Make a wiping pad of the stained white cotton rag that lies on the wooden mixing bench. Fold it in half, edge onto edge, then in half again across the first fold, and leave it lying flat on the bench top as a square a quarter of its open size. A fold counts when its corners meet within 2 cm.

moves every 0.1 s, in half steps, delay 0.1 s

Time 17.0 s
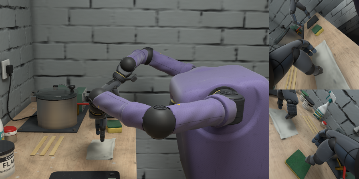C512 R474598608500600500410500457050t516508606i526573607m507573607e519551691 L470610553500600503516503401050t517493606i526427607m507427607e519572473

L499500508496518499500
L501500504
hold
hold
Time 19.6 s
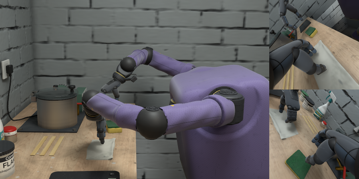C512 R474598607500600500410500457050t516508606i526573607m507573607e519551690 L469615556500600500499500400050t528493605i526427607m507427607e515575479

L503538505500502502500
L504528503
L504518501
L502510500
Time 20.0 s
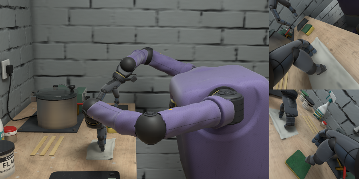C512 R474598607500600500410500457050t516508606i526573607m507573607e519551690 L469622557500600500498500400050t528493605i526427607m507427607e515578479

L502506498
hold
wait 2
Lt499486501i500512500m500512500
Lt498482501i500509502m500509502
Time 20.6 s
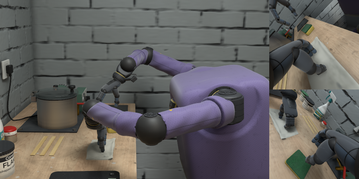C512 R474598607500600500410500457050t516508606i526573607m507573607e519551690 L469622557499600501498501400050t528493605i526428606m507428606e515579479

L502506498t498481501i500509502m500509502
Lt499481499i500510501m500510501
Lt500485498i500511499m500511499
Li500512498m500512498
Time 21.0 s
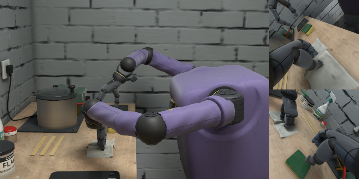C512 R474598607500600500410500457050t516508606i526573607m507573607e519551690 L469622557499600501498501400022t526475606i526438608m507438608e515579480

Li500512498m500512498
Lt500498500
hold
hold
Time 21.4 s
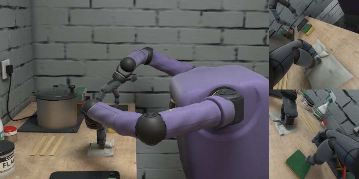C512 R474598607500600500410500457050t516508606i526573607m507573607e519551690 L469622557499600501498501400002t527468605i526450607m507450607e515579479

hold
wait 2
L503486496
L501470492
L502448488498500500500
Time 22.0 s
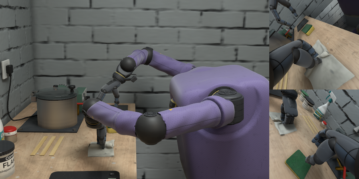C512 R474598607500600500410500457050t516508606i526573607m507573607e519551690 L469621557500600500498500400002t527469606i526451607m507451607e515579479

L503432484496500499500
L502428476492500501500
L500434465488500500500e502456498
L500448451486500500500
